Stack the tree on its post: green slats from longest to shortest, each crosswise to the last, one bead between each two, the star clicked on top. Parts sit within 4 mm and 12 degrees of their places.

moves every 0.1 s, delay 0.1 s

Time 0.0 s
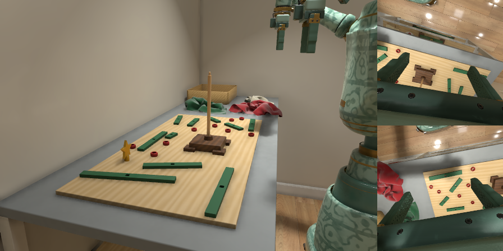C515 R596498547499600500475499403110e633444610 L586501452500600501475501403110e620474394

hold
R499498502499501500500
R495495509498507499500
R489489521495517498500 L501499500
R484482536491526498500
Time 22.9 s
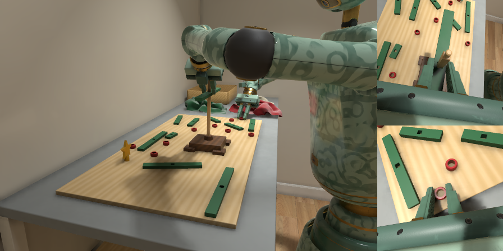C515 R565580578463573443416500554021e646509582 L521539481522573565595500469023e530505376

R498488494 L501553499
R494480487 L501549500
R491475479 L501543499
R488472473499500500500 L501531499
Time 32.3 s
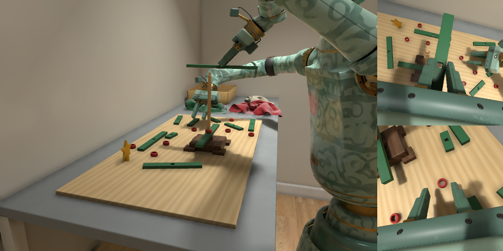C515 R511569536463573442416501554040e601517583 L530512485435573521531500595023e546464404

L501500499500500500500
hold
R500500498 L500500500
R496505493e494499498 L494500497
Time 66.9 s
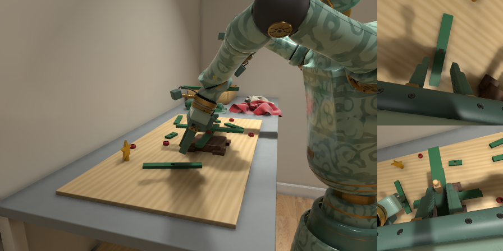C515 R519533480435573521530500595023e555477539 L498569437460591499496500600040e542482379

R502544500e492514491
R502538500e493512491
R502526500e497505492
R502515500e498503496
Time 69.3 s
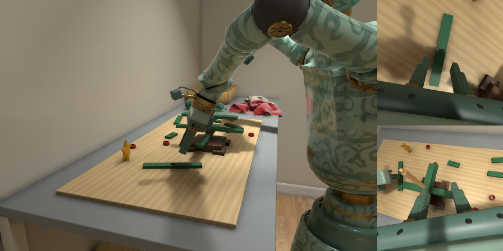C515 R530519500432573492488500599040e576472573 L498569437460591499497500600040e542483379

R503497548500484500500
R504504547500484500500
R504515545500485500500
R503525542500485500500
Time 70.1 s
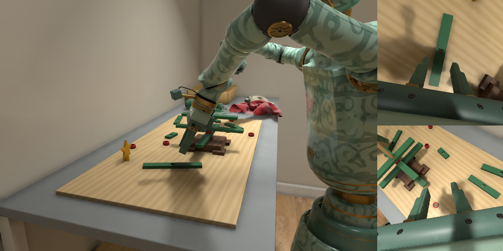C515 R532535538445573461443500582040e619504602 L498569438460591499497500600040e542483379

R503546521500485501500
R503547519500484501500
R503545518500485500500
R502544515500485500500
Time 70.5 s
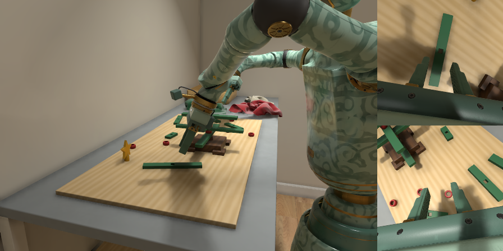C515 R533556547455573448425501566040e626509602 L498569438460591499497500600040e542483379

R502532510501489500500
R502520507501493500500
R501509503
hold
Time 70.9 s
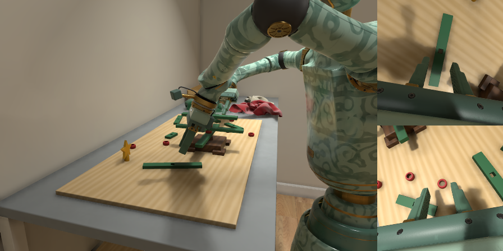C515 R534569551464573442416501554040e622511602 L498569438460591499497500600040e542483379

R501500500
hold
R500500499
R496504494
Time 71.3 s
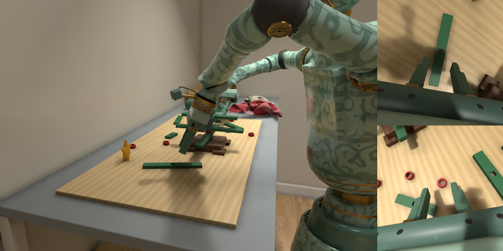C515 R534569551463573443416500554040e622511602 L498569438460591499497500600040e542483379

R492509488
R492512487
R493512489
R496512493
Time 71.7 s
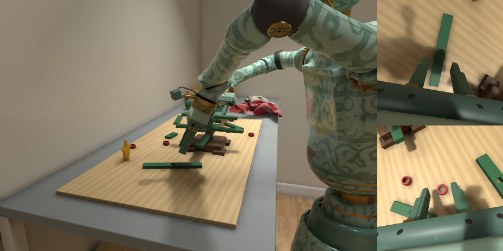C515 R530574546464573443416501554040e615511601 L498569438460591499497500600040e542483379

R497511495
R498509497
R499507498
R500504499
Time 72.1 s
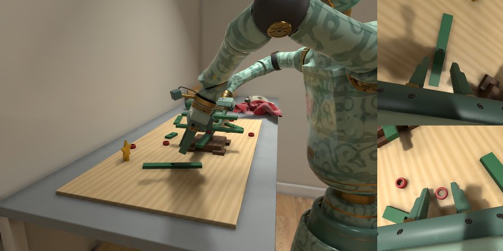C515 R529578545464573443416501554040e612512601 L498569438460591499497500600040e542483379

R501502500
R501501500
hold
hold
R500499500500500500460
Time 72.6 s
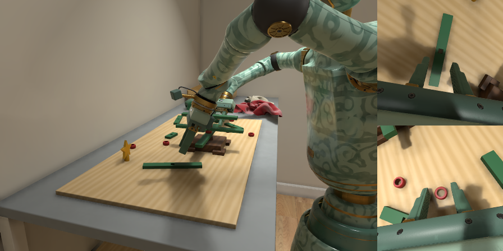C515 R529579545463573443416500554040e612512601 L498569438460591499497500600040e542483379

hold
R500500499
hold
hold
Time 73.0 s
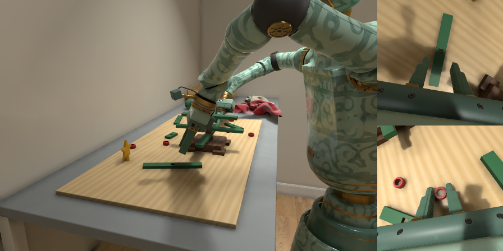C515 R529579545463573443416500554023e612512601 L498569438460591499497500600040e542483379

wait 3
R501498500
R500493498
R499486495
R499475488
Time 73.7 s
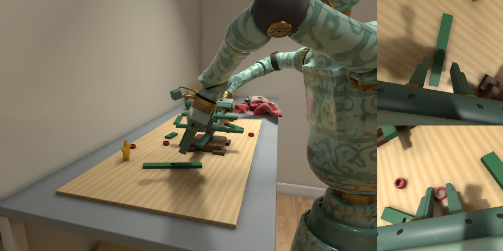C515 R529577544464573443416500554023e612512601 L498569438460591499497500600040e542483379

R498465479
R497462474
R497462470
R496462468e484486497
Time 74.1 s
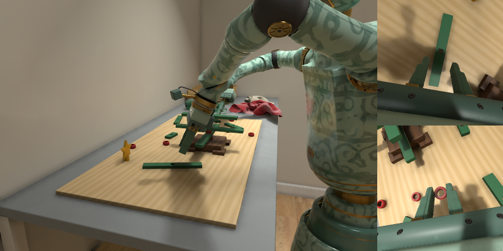C515 R528564536463573443416500554023e611509601 L498569438460591499497500600040e542483379

R496462468
R496462467
R497464467
R497464467
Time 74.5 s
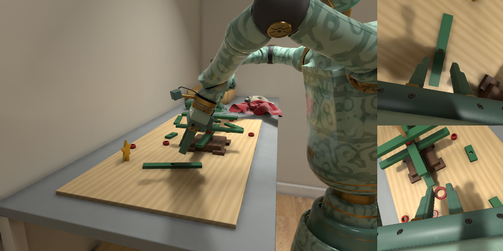C515 R526546520463573443416500554023e600501598 L498569438460591499496500600040e541483379

R496464467
R496464466
R496464466
R496464466500499501500e476475480
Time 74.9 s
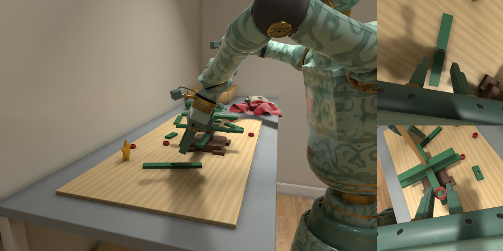C515 R524530505463573443416500554023e588493591 L498569438460591499496500600040e542483379

R496466466
R496468467
R497472470
R498481477
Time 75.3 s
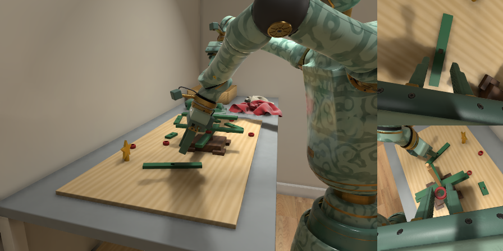C515 R522517492464573443416500554023e581485584 L498569437460591499496500600040e542483379

R499492486
R499497494
R500499499500500500500
hold
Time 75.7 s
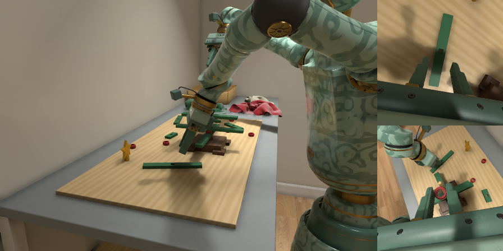C515 R521511484463573442416500554023e576481579 L498569438460591499497500600040e542483379

hold
R499500496 L497505500e498508500
R496500492 L493512500e495516499
R494501490 L491515499500499500500e494519500
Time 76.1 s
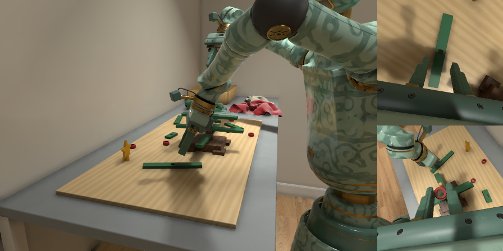C515 R520512483464573442416500554023e575480577 L496572438460592499496500600040e540486379

R494502490 L493514499e495515502
R496503492 L495514500e496511503
R498503495 L497512500
R499505498 L498509500
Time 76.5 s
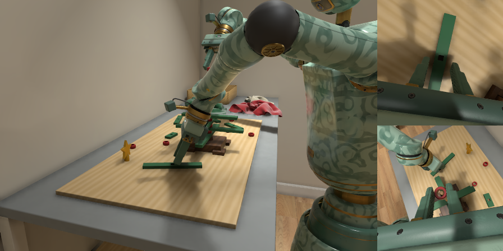C515 R518513479464573442416500554023e573480575 L494577437460592498496500600040e539491380

R500506499 L499507499
R501506500 L500504500
R501505500 L500502500
R501504500 L500501500
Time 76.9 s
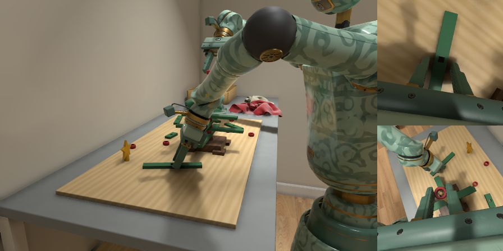C515 R518516479463573442416500554023e572481575 L493580437460591498496500600040e538493380

R501504500
R501504500
R501503500
R501502500
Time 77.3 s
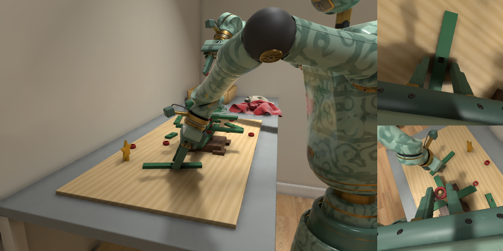C515 R518517479463573442416500554023e572482575 L493581437460591498496500600040e538493380

hold
hold
hold
R501504500 L501499500500500500460
R501511500 L500500500
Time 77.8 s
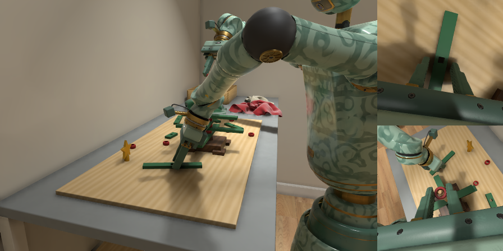C515 R518518479463573442416500554023e571483575 L493581437460591498496500600040e538493380

R501521500 L500500500
R501531500e497510502
R501540500
R502543500 L501499500
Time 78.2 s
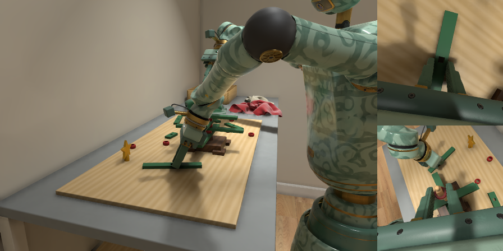C515 R518527479463573442416500554023e570486576 L493581437460591498496500600023e538493380

R502541500 L501492501
R502535500 L501484503500501500500
R502525500 L503479505500503500500
R502515500 L504477507500507500500
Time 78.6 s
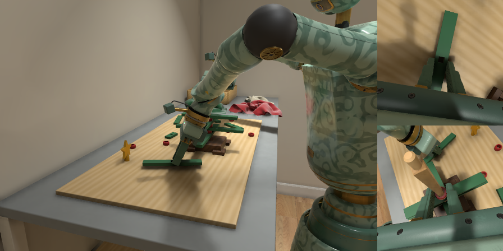C515 R518546479463573442416500554023e568495576 L493576438460591499497500600023e539490380

R502508500 L504476509500512500500
R502502500500500500517 L504476510500516500500
L504475511500518500500
Re500500500 L505475512500518500500e507485496
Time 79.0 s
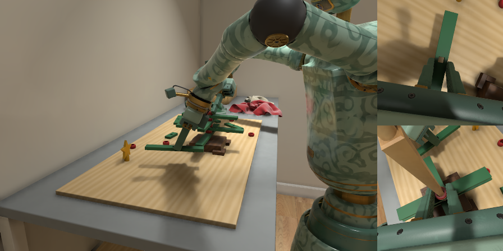C515 R518549479463573442416500554024e567497576 L495567442460591506513500599023e541486378

L505475512500518500500e507486496
R500498501 L505475512500518500500
R503493504 L506476512500518500500
R507489510 L506476512500518500500
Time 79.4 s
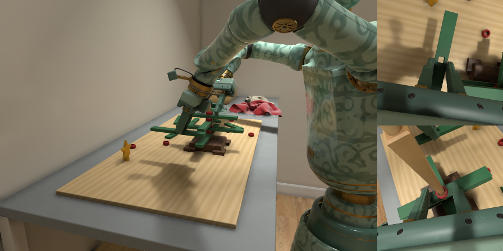C515 R518549480463573442416500554040e568496577 L497555448463591518544500590023e544479375

R510488517 L506475512500518500500
R513490524e522493518 L506476513500518500500
R517497533 L506476513500518500500
R520505541 L506476513500518500500
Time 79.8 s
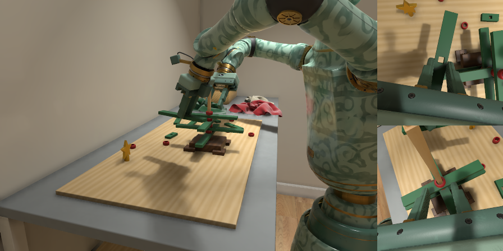C515 R522545487463573443416500554040e575494582 L499546452469591526564500577023e546477374

R520510546 L506476513500518500500
R520512548 L506476513500518500500
R521513547500500499500 L507476512500518500500
R521513547500501499500 L507477512500518500500
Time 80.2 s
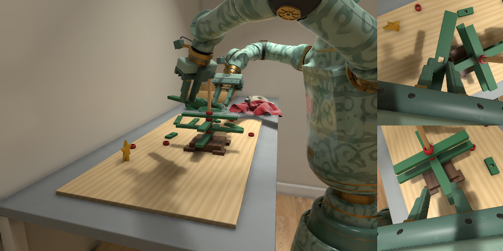C515 R531549506463573443416499554040e595500596 L502535458477591534583500556023e546475375

R520514547500505499500 L507477513500518500500
R520514548500509500500 L507477513500519500500
R520514549501511500500 L507477513499519500500
R519514547501512500500 L507477513499518500500
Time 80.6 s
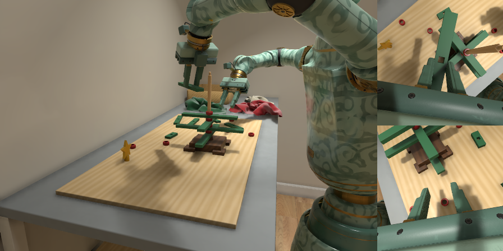C515 R540555528459573445420500560040e620508602 L505525464488591539595500530023e546474378

R519515548500513499500e556518492 L507477514500518500500
R519514549500514499500e552515490 L507478514500518500500
R519514549500514500500e548512486 L508479515500518500500
R519515549501513500500e543510484 L509482516500517500500
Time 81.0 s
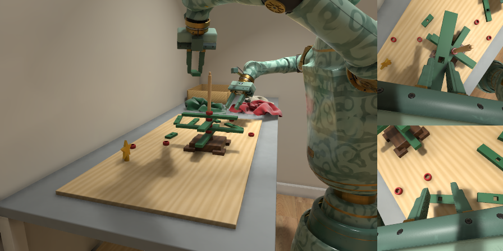C515 R549561549449573454433500575040e645515599 L508515470499591540600500502023e545471385

R519515547501513499500e537508484 L510492518500517500500
R517513544501512499500e531506485 L509502517500515500500
R513510534500509500500 L506507511500512500500
R508506521500506500500 L502507505500508500500
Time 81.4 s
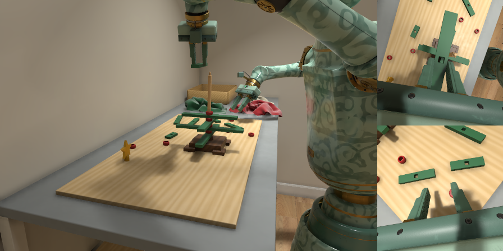C515 R557567570441573465449500586040e662519592 L512511477509591539597500477023e543471394

R504503509 L501504501
hold
hold
R500499500
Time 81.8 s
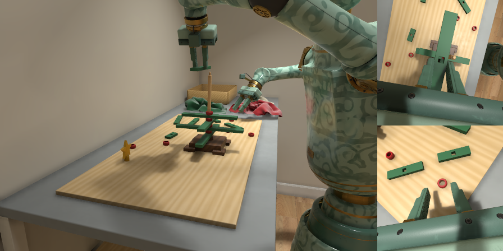C515 R559569575439573468454500589040e665520590 L513513479512591539595500470023e543472395

R499500500
R494504497 L505500500
R488509494 L510501500
R487512494 L513501500
R489513494 L514501500
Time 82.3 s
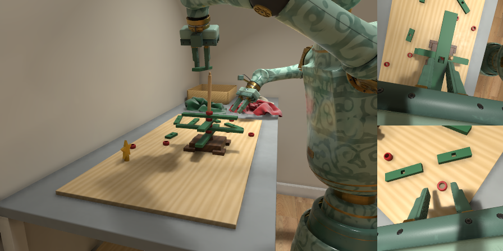C515 R556571574439573468454500589040e661519592 L515513479512591539595500470023e543472394

R493512496 L512501500
R495511497 L508503501
R497509498 L504505500
R499507499 L501506500
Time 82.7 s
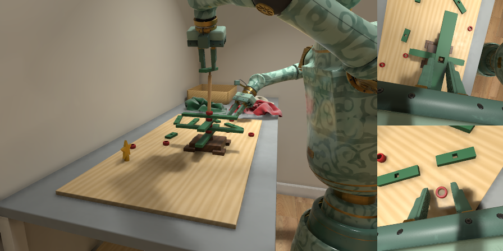C515 R552577572439573468454500589040e656519595 L520515479512591539595500470023e543472392

R500505500 L500506500
R500502500 L501505500
L501504499
L500504499
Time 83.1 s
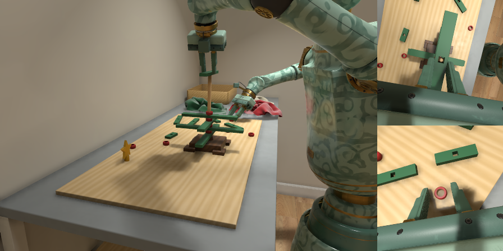C515 R552579572439573468454500589040e654519595 L520518479512591539595500470023e543473391

L500504500
L501504500
hold
hold
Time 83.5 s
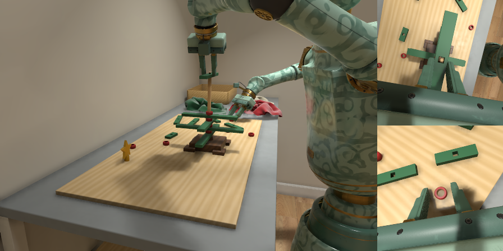C515 R552579572439573468454500589040e654519595 L520519479512591539595500470023e542474391

hold
R500500499500501500460 L500504500e500499501
Re500502499 L500510500
L501519500
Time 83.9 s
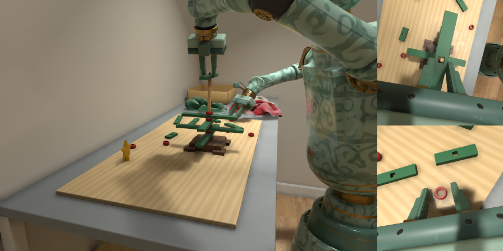C515 R552579572439573469454500589023e654519595 L520521479512591539595500470023e542474391

R500500500 L500528500
L500536499
R500499500 L500540499
R500495499 L501537500
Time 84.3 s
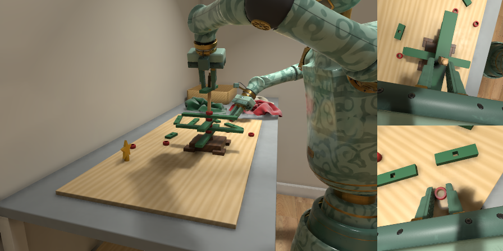C515 R552579572439573469454500589023e654519595 L520532479512591539595500470023e540479390

R499488497 L501531500
R497477491 L501522499
R494468485500499500500e497499501 L501513499
R493464480e493499503 L500506500
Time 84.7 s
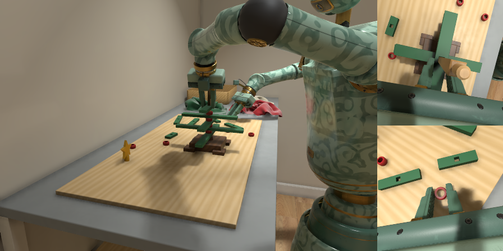C515 R551574570439573469455500589023e655518595 L520546479512591539595500470023e537486390

R492463477e490496505 L500503500500500500517
R491464476e484495506
R490463475500500500500e480495507
R490464474e477494508
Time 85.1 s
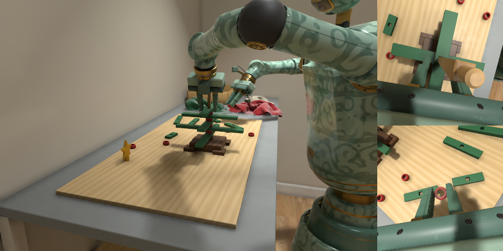C515 R547558561439573469454500589023e650517597 L520548479512591539595500470040e537487390

R490464474e473491508 L500498499
R490464474 L499493495
R490464475 L497488489
R490464473 L493485484501496500500
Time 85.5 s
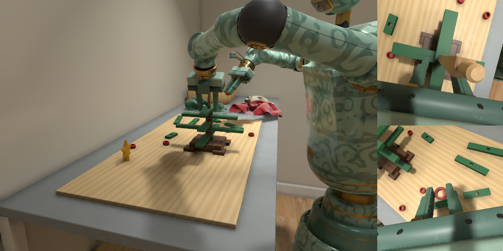C515 R542540548439573469454500589023e635511601 L519546477512591539595500470040e538486388

R490465473 L488484482502492499500
R489466473 L480488486503488499500
R489467472500500500500 L472493493504484500500e502500493
R489468471 L468497498505483500500e500500499
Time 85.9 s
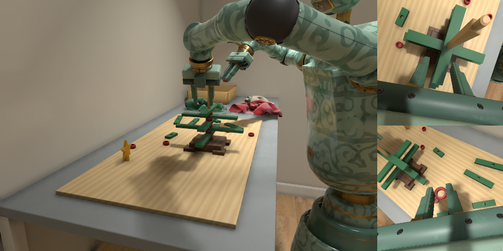C515 R537524536439573469454500589023e618502601 L512541471507590543599500484040e540486382

R490468470e463469490 L467499501505483500500e497503502
R490469469 L468502502504483501500
R489470467 L468505502504482501500
R489475465500500500500 L469511502505482501500
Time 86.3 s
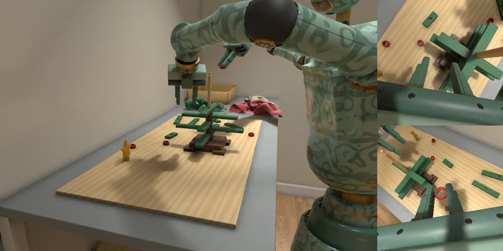C515 R532510522439573469454500589023e602489596 L498541472495587549599500511040e538488384

R489479462 L470514502505483502500
R490486460 L473515502504483502500
R492492458e469476471 L474516502504482502500
R493503457 L474518502504482503500
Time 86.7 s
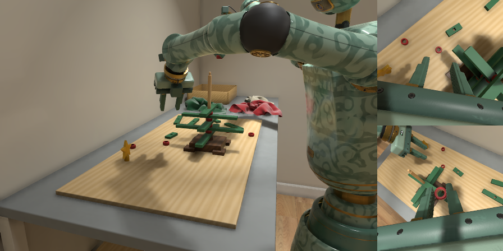C515 R528503507440573469454500589023e590480588 L486546473482584552594499533040e537491385

R494511459500499501500 L475519501504483503500
R495515462 L476520502504483503500
R496516467 L476521502504483504500
R498515478 L477521502504483504500
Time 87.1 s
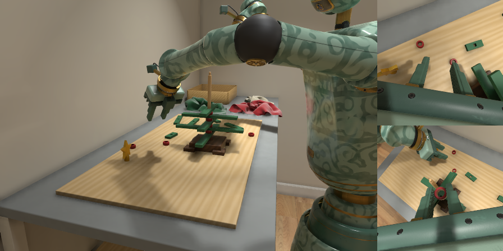C515 R525506489440573469454500589023e577474575 L474555473466580549582499557040e535496389

R499511489 L478521501504483504500
R500506496500500500500 L479521502503483504500
L481519502502484504500
L486514501501488503500
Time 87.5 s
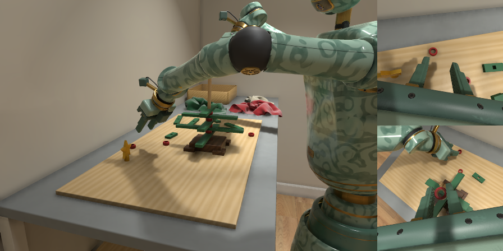C515 R524511482440573469454500589023e572474570 L464565474450575543564499577040e534500396

L491508501501493503500
L496504501
hold
hold
